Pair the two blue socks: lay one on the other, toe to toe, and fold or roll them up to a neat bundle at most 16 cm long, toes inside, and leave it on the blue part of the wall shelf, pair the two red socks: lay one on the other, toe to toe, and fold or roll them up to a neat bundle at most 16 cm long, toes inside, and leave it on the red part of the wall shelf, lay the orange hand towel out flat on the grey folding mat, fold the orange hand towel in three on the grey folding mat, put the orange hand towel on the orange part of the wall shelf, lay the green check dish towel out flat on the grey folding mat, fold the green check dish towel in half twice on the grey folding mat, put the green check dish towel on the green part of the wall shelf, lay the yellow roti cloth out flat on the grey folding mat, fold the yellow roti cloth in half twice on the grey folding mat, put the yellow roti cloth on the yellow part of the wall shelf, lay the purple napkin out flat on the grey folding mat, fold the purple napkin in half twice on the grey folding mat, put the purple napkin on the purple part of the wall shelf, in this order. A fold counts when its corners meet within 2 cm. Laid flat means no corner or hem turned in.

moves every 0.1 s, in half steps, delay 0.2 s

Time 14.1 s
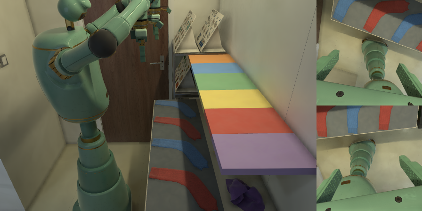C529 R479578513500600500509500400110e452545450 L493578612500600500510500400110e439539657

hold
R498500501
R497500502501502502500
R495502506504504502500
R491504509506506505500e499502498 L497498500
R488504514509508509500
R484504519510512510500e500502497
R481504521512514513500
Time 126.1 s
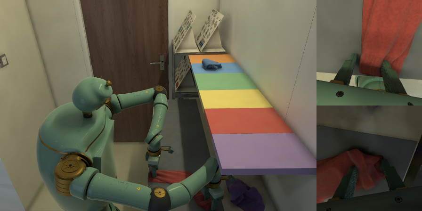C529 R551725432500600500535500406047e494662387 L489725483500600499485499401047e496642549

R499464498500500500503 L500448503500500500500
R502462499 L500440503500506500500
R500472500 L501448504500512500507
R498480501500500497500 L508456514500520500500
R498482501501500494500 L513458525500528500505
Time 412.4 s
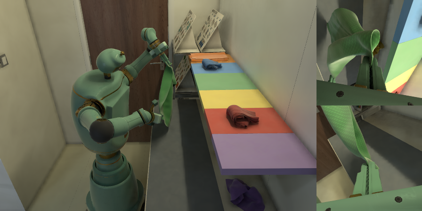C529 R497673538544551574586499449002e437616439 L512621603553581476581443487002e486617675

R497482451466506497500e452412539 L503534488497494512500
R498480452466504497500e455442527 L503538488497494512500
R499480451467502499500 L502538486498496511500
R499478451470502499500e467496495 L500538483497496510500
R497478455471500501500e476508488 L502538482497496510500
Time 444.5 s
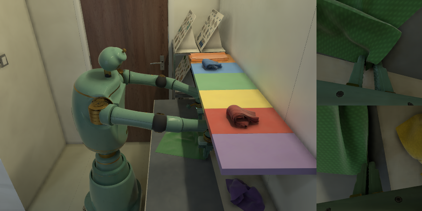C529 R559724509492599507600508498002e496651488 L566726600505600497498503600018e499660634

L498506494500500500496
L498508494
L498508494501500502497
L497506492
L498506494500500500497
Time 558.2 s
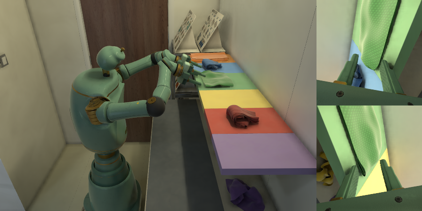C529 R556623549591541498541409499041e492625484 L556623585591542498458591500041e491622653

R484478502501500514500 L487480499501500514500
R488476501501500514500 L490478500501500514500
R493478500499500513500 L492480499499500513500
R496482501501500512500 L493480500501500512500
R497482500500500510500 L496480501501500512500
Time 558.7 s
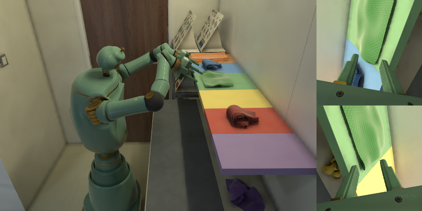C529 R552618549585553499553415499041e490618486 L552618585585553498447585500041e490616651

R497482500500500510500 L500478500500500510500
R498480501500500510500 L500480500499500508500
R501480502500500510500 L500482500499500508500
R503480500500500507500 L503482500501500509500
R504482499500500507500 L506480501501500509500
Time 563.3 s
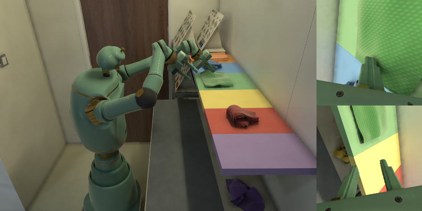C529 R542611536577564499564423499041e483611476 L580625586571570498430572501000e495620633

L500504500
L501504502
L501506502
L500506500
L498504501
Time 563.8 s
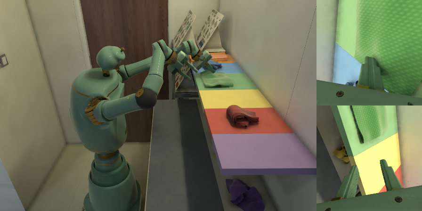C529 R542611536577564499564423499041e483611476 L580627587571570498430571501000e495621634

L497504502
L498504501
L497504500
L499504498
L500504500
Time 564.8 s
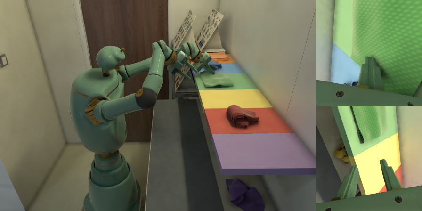C529 R541611536577564499564423499041e483611476 L580629587572570498430572501000e496623635

hold
hold
hold
L501490502
L501480502
L504478499
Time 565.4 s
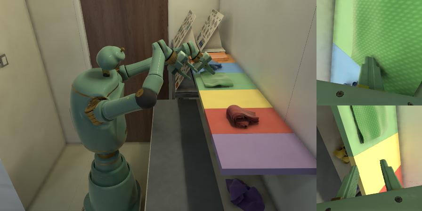C529 R542611536577564499564423499041e483611476 L580628587571570498430571501000e496622634

L507482500
L514486499
L522490499
L527494500
L527496500
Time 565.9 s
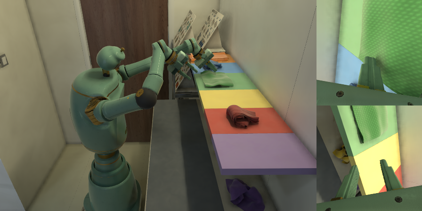C529 R542611536577564499564423499041e483611476 L584624587571570498430571501000e495619628

L526500501
L523502501
L517506500
L511508502
L506506501
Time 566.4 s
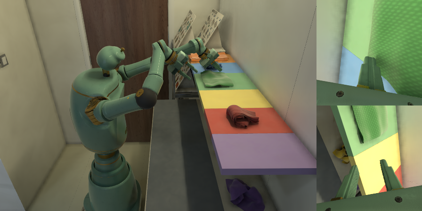C529 R542611535577564499564423499041e483611476 L591625587571570498430571501000e494618619

hold
hold
L498498501
hold
L498502501
L499504498
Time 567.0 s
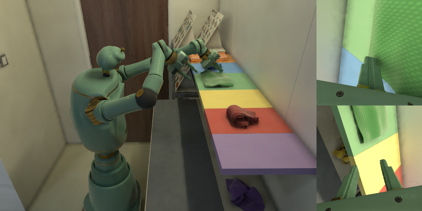C529 R542611536577564499564423499041e483611476 L592626587571570498430571501000e494618619

hold
L500502500
L498504501
L498504501
L500504500
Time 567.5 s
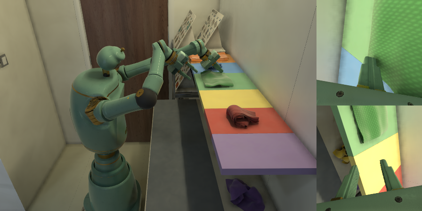C529 R542611536577564499564423499041e483611476 L592627587571570498430572501000e495619620

L500504500
L497504500
L497502500
L498502501
L498504501
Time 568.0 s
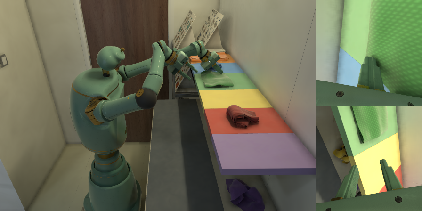C529 R542611536577564499564423499041e483611476 L592628587571570498430572501000e495620621

L498504501
L500502500
L501504502
L500506500
L500500500
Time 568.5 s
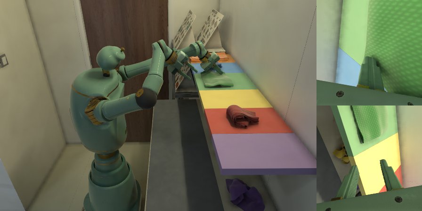C529 R542611536577564499564423499041e483611476 L592629587572570498430572501000e495621621

hold
L500500500
hold
hold
hold
L498484501
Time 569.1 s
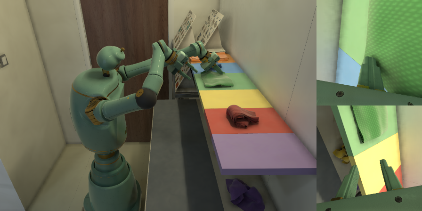C529 R542611536577564499564423499041e483611476 L592629587572570498430572501000e495621621

L494468502
L484464502
L476468500
L466474500
L457482502500498500500
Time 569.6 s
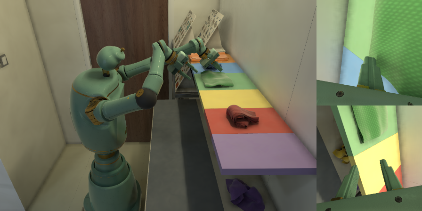C529 R542611536577564499564423499041e483611476 L588622587572570498430572501000e494617621

L453490499
L450498499500500500500
L447502499
L446504500
L446504500
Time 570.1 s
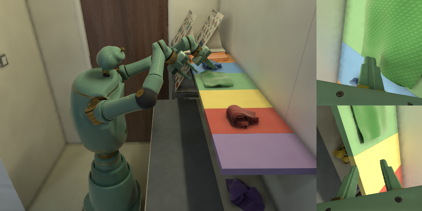C529 R542611536577564499564423499041e483611476 L576620587572569499431572501000e495619634

L450504502
L453506499
L459510498e494492522
L464516498
L467522502
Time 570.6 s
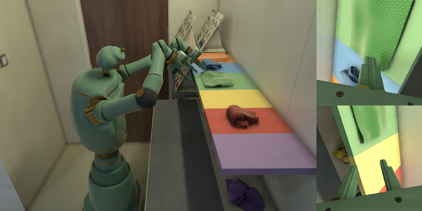C529 R542611536577564499564423499041e483611476 L562622587572569499431572501000e493619643

L472526503
L477526502
L486516501
L496506501
hold
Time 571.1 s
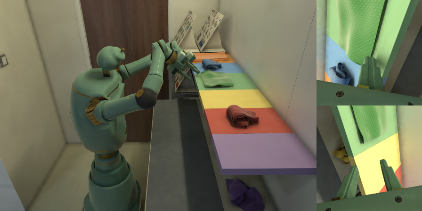C529 R542611536577564499564423499041e483611476 L557628587572569499431572500000e492621648

hold
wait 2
L500500500
L500502500
L498504501
L498506501
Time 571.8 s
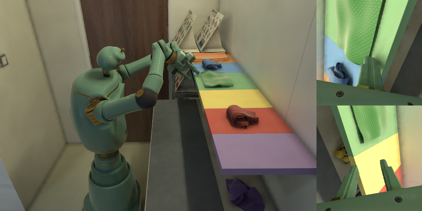C529 R542611536577564499564423499041e483611476 L557628587572570499430572501000e492621648

hold
L497502500
L497502500
L499504498
L500504500
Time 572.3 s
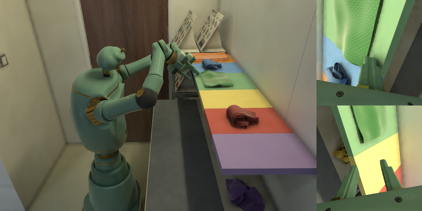C529 R542611536577564499564423499041e483611476 L557630587572570499430572501000e493622649

L499504498
L497504500
L498498501
L497498500
hold
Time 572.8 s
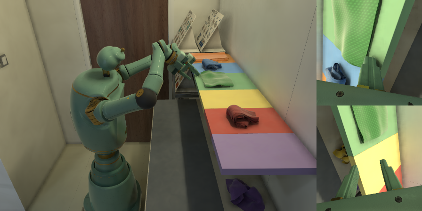C529 R542611536577564499564423499041e483611476 L557630587572569499431572501000e493622649

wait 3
L497496500
L492484499
L487470499500500500508
L481466501
L478468504500502500507
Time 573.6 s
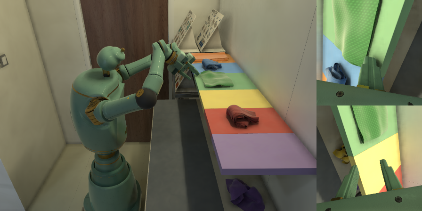C529 R542611536577564499564423499041e483611476 L556628587572570499430572501002e492620648

L474470504
L469472505500500500507
L468474503
L470476502
L481486501
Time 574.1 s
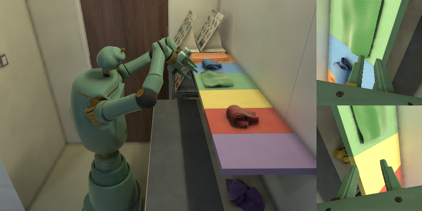C529 R542611536577564499564423499041e483611476 L549619588572569498431572501020e489614650

hold
hold
hold
hold
R473516500500500503500 L466508500501500502504
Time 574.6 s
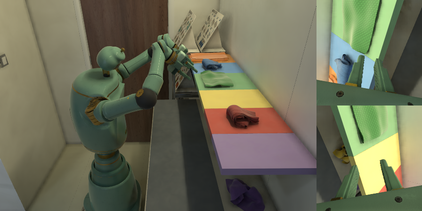C529 R542611536577564499564423499041e483611476 L546617588572570498430572501020e488612651

R448534500500500507500 L437520501501500502509
R442542498500500507500 L432526502
R447550499501500509504 L440534502500500503500
R464560498500500510500 L461544504499500506500
R477570499499500508500 L479556505499500506506
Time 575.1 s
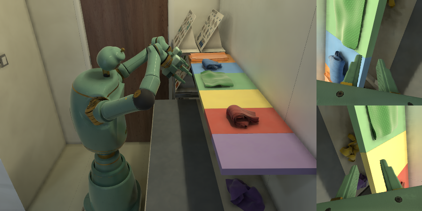C529 R530620535574568499568426499041e480611470 L532623588571570498430571501029e484609657

R484578502500500507500 L485566503501500504500
R486584501500500507500e513542488 L487574502501500504500e511536512
R489590498499500506500 L490584500501500504500
R492596499499500506500 L494592499501500504505
R494596499502500506500e505528494 L497592500499500506500e516556506
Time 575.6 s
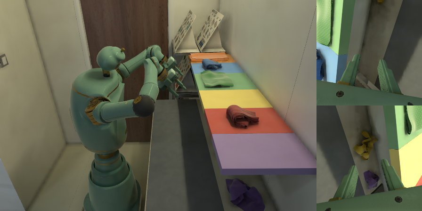C529 R526640535570572499572430499045e482620466 L528640589569572498428569501035e486618660

R498596501502500506500e513562493 L497592500499500506500
R506594501500500507500 L506596501499500506500
R518598502500500507500 L522600499500500507500
R531592505499500506500 L536596502502500506500
R537588503499500506500 L541590502501500504505
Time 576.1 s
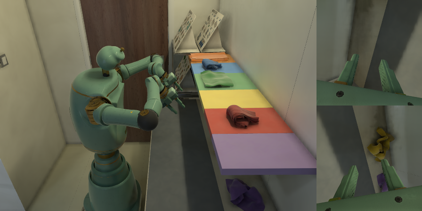C529 R527670536565576499576435498045e485637465 L530670589564576498424564501040e490635661

R540572501501500504500 L541578502499500506500
R542556497501498504500 L543564498499500506500
R549546497501498504500 L549550499501500504500
R558542498501500504500 L556542499500500503500
R563536502 L563536502500500503500
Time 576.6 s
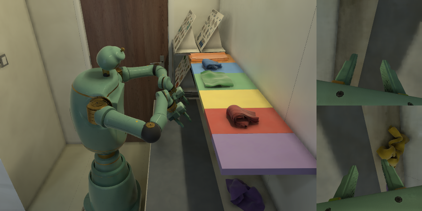C529 R539690536560580499580440499045e487652467 L543691589560580499420560501045e492651659

R564532503500500503500 L568534503500500503500
R567524504500498503500 L567524501500500503500
R564518503501498502500 L560516501
R540508501 L534506500498500501500
hold
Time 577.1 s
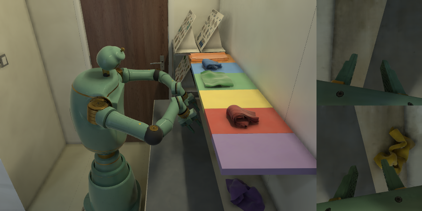C529 R556698536557582499582443499045e490658475 L559699589557582500418557501045e494657653

R500494500
hold
hold
hold
R500498500 L500498500
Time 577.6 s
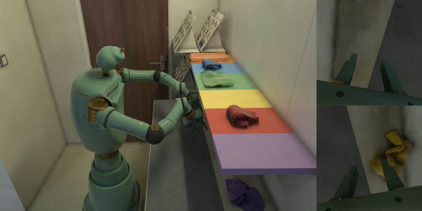C529 R559699536558582499582442499045e490658475 L562700590557582499418557501045e494657652

R501496502
hold
hold
hold
B500497500
B500488500
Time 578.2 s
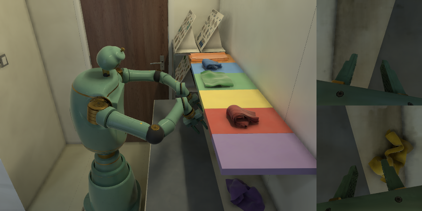C529 R559699537558582499582442499045e490658475 L562700590557582499418557501045e494657652

B500475500
B499464499
B499456499
B500450499
B500449499
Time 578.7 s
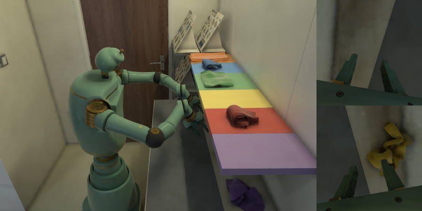C529 R559699523558582499582442499045e489658460 L562700576557582499418557501045e493657637

B499452500
B499457500
B500466499
B500478499
R501500504 B500490500
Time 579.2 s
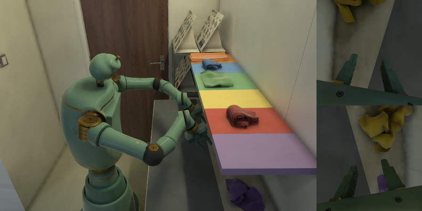C529 R558699495558582499582442499045e489658435 L561699548557582499418557501045e493657612

hold
hold
hold
hold
hold
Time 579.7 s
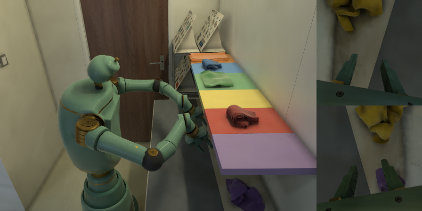C529 R558699493558582499582442499045e489658433 L561700546557582499418557501045e493657610

hold
hold
hold
R485496493 L498506521499500506500
R471492487 L497512544501500512500
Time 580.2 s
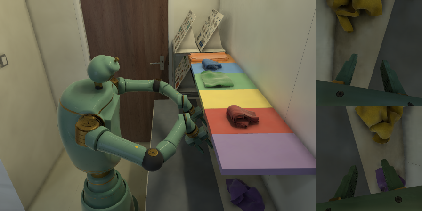C529 R558699493558582499582442499045e489658433 L561700546557582499418557501045e493657610

R466492483 L495514555501500514500
R462492481 L497514561499500516500
R459490480 L499516567500500517500
R459488480 L500516572501502519500
R458490479 L499516574501502519500
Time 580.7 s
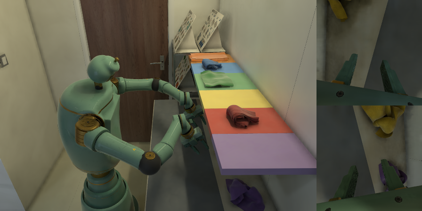C529 R550697489558582499581442499045e485657425 L561703560547588499412547501045e489657618

R456492477 L496516574501500519500
R455492478 L494516573501500519500
R456490477 L494516573501500519500
R456492477 L496518574501500519500
R459494478 L497516568501500519500
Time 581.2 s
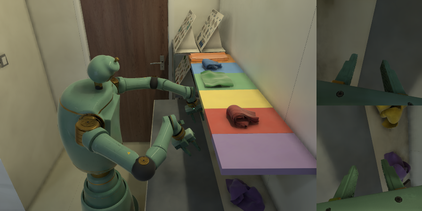C529 R537694483558581499581442499045e479655416 L560709582528596499404528502045e485657625

R462494481 L496516567500500517500
R464492481 L498514566500500517497
R468492483 L497512561501500514500
R471492487500502500500 L496508550501500512500
R481496491 L497504530502500506500
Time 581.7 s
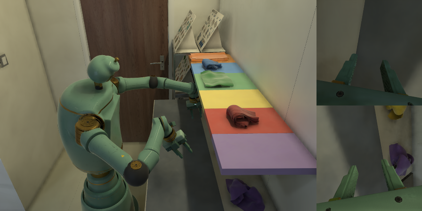C529 R527692477558581499581442499045e473653409 L559714601511599499401511503042e485657627

hold
hold
R500498500
hold
hold
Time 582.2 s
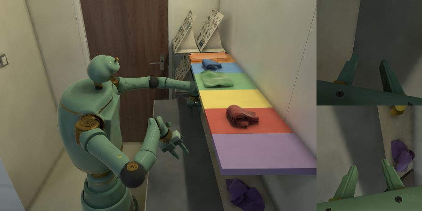C529 R524692476558581499581442498045e472652408 L559714604509600500400509503042e485657627

hold
B500499496
B501496487
B502493480
L499498496501500502500 B501494483
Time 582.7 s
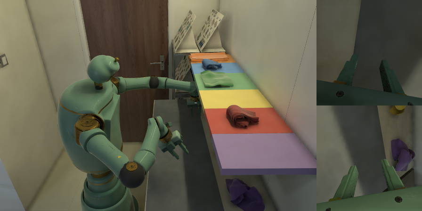C529 R524692474558581497581442497045e470652406 L560714601509600499400509505042e487657624

hold
B500500498
B501500498
B501499496
B500498493
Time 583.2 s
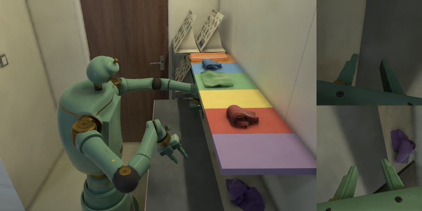C529 R522691468558581496581442494045e467652402 L563714595508600499401508508042e490657620

B500497492
B501497491
B501497489
L500500500 B501496488
B501496487
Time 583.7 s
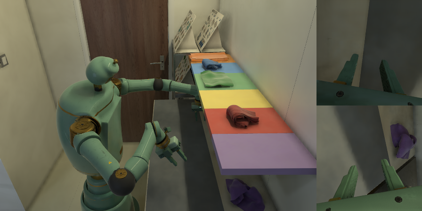C529 R521692461558582494581442491045e463652398 L566714586508600499401508512042e494657615

B501496486
B501495485
B501495484
B501495484
B501494483
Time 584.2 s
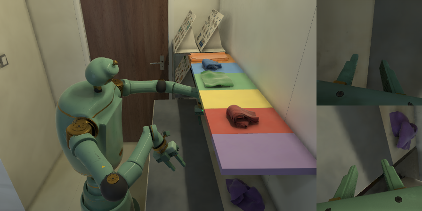C529 R517692452557582490580442486045e456652393 L570714574508600499402508517042e499657607

B502494483
B502495483
B501495483
B501495483
B501495484
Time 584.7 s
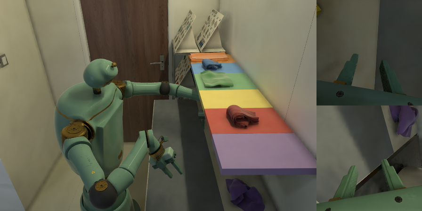C529 R513692442556582487579442481045e448652386 L573714561508600498403508523042e505657597

B501495484
B501495485
B501495486
B501496487
B501496488
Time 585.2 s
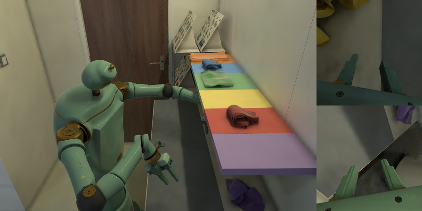C529 R508692433556581484578442477045e440652381 L575714548508600498405508529042e510657588

B501496489
B501497490
B501498492
B500498493
B500498495
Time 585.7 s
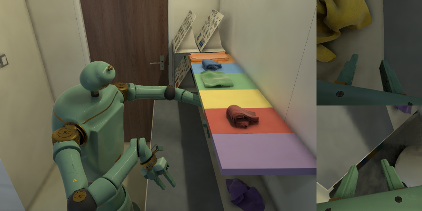C529 R505692427555581481577442473045e435652377 L577714539508600498406508533042e513657582

B501499497
hold
B500500499
B500500498
B500499497
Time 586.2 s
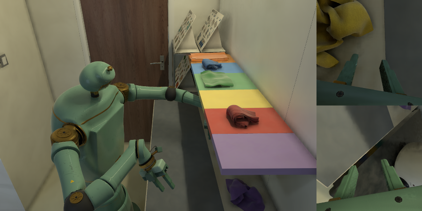C529 R504692425555582481577442473045e433652376 L577714536507600497406508534042e514657580

B500498496
B500498494
B500498493
B501498493
B501498492
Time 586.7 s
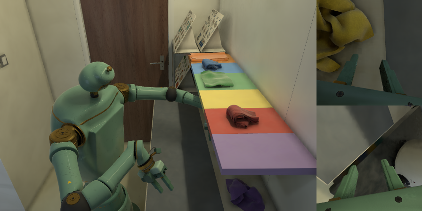C529 R502692422554581480576442471045e430652375 L577714532507600497407508536042e515657577

B501498492
B501497492
B500497493
B500498494
B500499495
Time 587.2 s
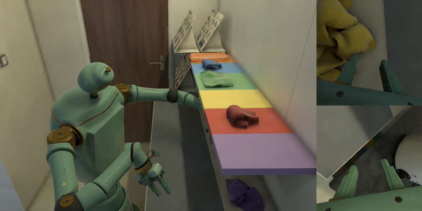C529 R499692417554582478575442469045e426652373 L578714525507600497408508539042e517657572

B500499496
B501499497
hold
hold
hold
